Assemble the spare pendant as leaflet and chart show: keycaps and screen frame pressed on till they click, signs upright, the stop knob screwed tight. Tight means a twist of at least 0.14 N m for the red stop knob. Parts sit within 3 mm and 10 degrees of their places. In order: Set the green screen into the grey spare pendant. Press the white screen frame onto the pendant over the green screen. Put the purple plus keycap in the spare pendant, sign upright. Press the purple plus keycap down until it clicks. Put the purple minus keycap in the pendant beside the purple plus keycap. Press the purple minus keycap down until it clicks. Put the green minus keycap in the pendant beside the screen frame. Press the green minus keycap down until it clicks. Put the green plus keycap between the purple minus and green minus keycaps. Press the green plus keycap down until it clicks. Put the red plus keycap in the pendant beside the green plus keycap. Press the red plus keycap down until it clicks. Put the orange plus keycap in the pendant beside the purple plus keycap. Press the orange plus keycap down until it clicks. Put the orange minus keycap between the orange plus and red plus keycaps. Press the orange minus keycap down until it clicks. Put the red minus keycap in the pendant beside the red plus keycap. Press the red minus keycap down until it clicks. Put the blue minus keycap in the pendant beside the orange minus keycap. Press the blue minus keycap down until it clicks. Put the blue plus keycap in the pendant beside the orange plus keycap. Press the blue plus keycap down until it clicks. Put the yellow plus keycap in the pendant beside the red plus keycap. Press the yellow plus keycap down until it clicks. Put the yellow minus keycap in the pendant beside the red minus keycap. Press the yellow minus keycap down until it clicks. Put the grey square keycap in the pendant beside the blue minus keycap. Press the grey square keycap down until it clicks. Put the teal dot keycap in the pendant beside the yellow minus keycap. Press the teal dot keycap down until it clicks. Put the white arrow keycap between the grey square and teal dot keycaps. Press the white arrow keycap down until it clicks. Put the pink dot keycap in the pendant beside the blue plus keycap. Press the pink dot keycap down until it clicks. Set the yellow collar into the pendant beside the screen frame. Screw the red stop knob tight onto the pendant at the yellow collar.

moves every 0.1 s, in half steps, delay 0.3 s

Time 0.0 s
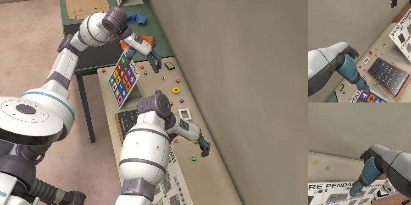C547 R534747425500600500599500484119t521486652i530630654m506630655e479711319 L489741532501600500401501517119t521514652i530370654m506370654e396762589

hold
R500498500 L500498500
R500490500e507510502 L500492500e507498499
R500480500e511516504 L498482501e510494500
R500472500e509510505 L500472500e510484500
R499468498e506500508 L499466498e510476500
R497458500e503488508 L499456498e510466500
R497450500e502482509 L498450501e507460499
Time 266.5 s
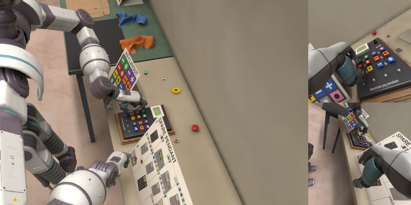C547 R466799428502600507536493593070t521513653i530603655m506604655e423681314 L482810525517598505407518467011t525465635i526420635m509446593e406743619

L518404509492518506500e508434541
L527382515489526510500t499498498e504406557
L530376522487530511500e495392563
L528372530486532513500e484386564
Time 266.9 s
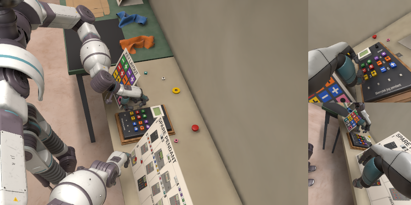C547 R466799428502600507536493593070t521513653i530603655m506604655e422681314 L484797525516599502405516473014t525466634i526419635m509446593e407735624

L523376539486532515500e472384561
L518378552486530515500e456386559
L510380566486526513500
L497398584488520514500
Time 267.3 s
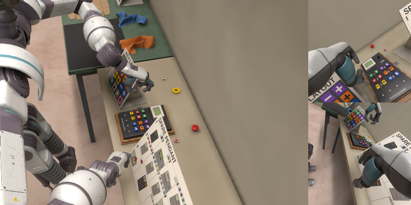C547 R466799428502600507536493593070t521513653i530603655m506604655e422681314 L489772530507599492400506494013t524465633i526419635m509446593e405713636

L485412599489512512500
L472434612492502508500
L461454620493496504500
L452476624495490503500
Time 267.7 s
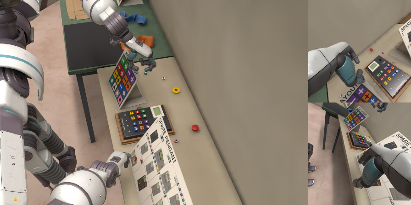C547 R466799428502600507536493593070t521513653i530603655m506604655e422681314 L488751546497599484400498508013t524465633i526419635m509446593e390694646

L446492625498486501500
L443508622499482498500
L442522617501480496500
L441536613503476497500
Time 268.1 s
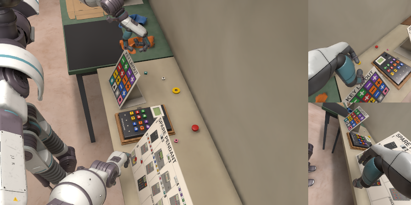C547 R466799428502600507536493593070t521513653i530603655m506604655e422681314 L479744571496598481400497502013t524465633i526419635m509446593e362684651

L440548607505474495500
L440562598505474495500
L440574590508474494500e428472482
L443590578510476494500e450488485
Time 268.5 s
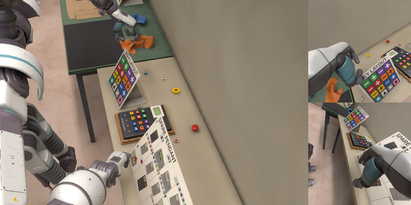C547 R466799428502600507536493593070t521513653i530603655m506604655e422681314 L467751594503598482401500486013t524465633i526419635m509446593e337674649

L448600565510476492500
L455614548512478493500
L461622531514480493500
L471628515516482496500
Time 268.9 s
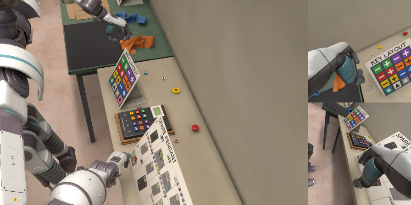C547 R466799428502600507536493593070t521513653i530603655m506604655e422681314 L456768611510599488405506469013t524465633i526419635m509446593e326670646

L476630504516484496500
L483630496514488495500
L486626490514490495500
L491606487511492497500
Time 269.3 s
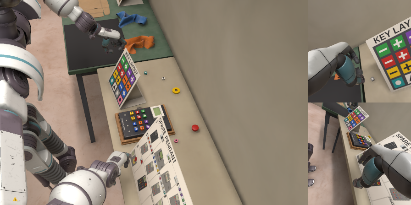C547 R466799428502600507536493593070t521513653i530603655m506604655e422681314 L449794616514599499410513458013t524465633i526419635m509446593e333677648

L495582486509494498500
L499550489506496500500
L500526494
hold
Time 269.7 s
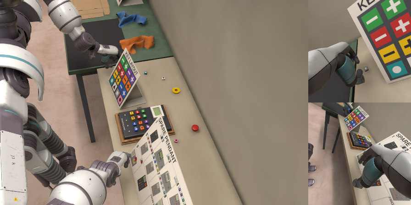C547 R466799428502600507536493593070t521513653i530603655m506604655e422681314 L447816615517598507413518454013t524465633i526419635m509446593e347689650

L500502500
hold
hold
L500500500
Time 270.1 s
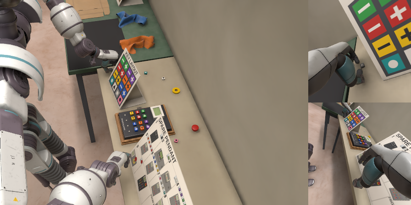C547 R466799428502600507536493593070t521513653i530603655m506604655e422681314 L447819614517598508413519454013t524465633i526419635m509446593e349692650

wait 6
L513502497500502498500e516500502
L524506496e527508501
L522508495e521512499
L509510498
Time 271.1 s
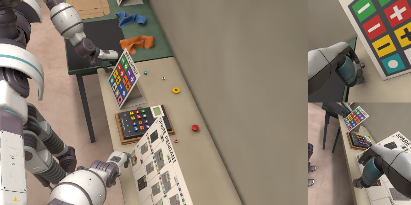C547 R466799428502600507536493593070t521513653i530603655m506604655e423681314 L447819614517598508413519454013t524465633i526419635m509446593e350692650

L500510500
L498510500502500500500
L498508500
L500506500
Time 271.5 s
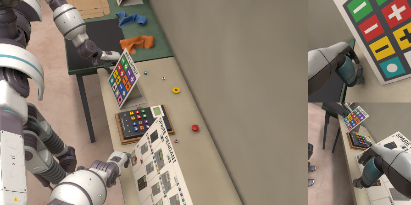C547 R466799428502600507536493593070t521513653i530603655m506604655e422681314 L450821614517598508413519454013t524465633i526419635m509446593e353694650

L502504500
hold
L500502500
hold
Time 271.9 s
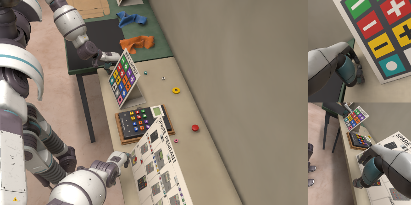C547 R466799428502600507536493593070t521513653i530603655m506604655e422681314 L450822614517598509413519455012t524465633i526419635m509446593e354694649

Lt500499500i500501500
L500500500t500496500i500505500
L500498500
Li500505500
Lt500498500i501505500
Li501505500
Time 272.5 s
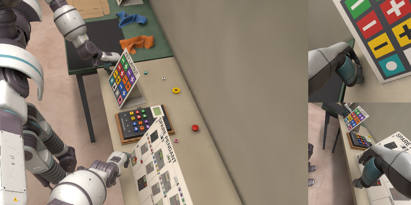C547 R466799428502600507536493593070t521513653i530603655m506604655e422681314 L450822614517598509413519455007t524462633i526423635m509446593e354694649

Lt500497500i501505500
Lt500501500i499500500
Lt500498498i500502498m500500499
Lm500500497
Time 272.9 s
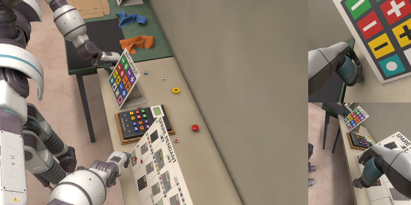C547 R466799428502600507536493593070t521513653i530603655m506604655e422681314 L450822614517598509413519455003t524460633i527428636m509446593e354694649

Lt501496499i501504499m500500496
Lm500500496
Lt501495499i501504499m500500496
Lt501494498i501505498m500500496
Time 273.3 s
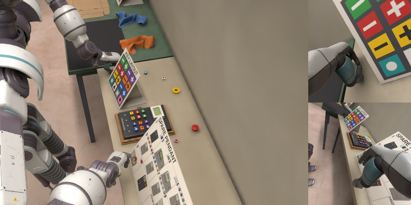C547 R466799428502600507536493593070t521513653i530603655m506604655e422681314 L450822614517598509413519455003t524460632i527428635m509446591e354694649

L500496500i501506498
L500490500t501493497i501506497m500500497
L502480500
L503468503498500500500t501492497i501508496m500500498
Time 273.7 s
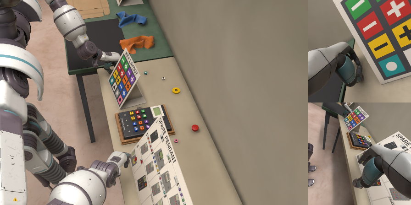C547 R466799428502600507536493593070t521513653i530603655m506604655e422681314 L450822614517598509413519455002t524460633i528428636m509446585e353694649

L510438511497502497500
L518406517497506495500t501490496i501509495m500499498
L528384519495508495500
L535378517493510494500t502489496i502510495m500499497
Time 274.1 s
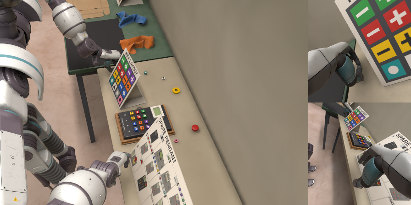C547 R466799428502600507536493593070t521513653i530603655m506604655e422681314 L451815614518598508413520455002t524460633i527428636m509445583e349690650

L541376510493510496500
L545378503493512496500
L550382490493514496500
L554386474495516497500
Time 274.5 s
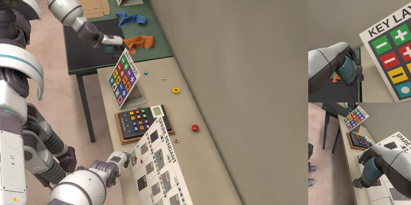C547 R466799428502600507536493593070t521513653i530603655m506604655e422681314 L457790617522598504411521460003t524460634i527428636m509444580e337679649

L557396453496518499500
L559410430498518501500
L560428410499518504500
L555444396500518506500
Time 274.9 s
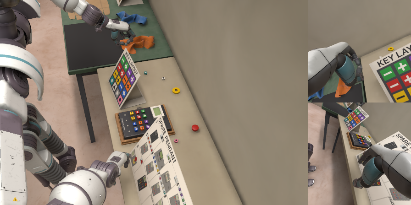C547 R466799428502600507536493593070t521513653i530603655m506604655e422681314 L468767612523597498407521469003t524460634i528428636m509444580e334675648

L549464387502516507500e596532512
L543480379503514505500e612532507
L538496375503512505500e623534502
L530510372505512505500e629540495
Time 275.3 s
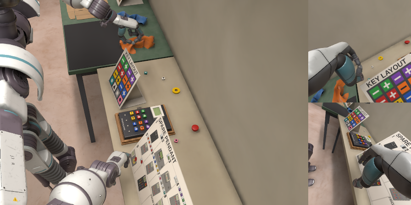C547 R466799428502600507536493593070t521513653i530603655m506604655e422681314 L479755592519598495404518481003t524460634i528428636m509444580e349680651

L522524373505508503500e629548487
L513536373505506503500e630556477
L504550377e626564468
L499558382504500501500e620572458
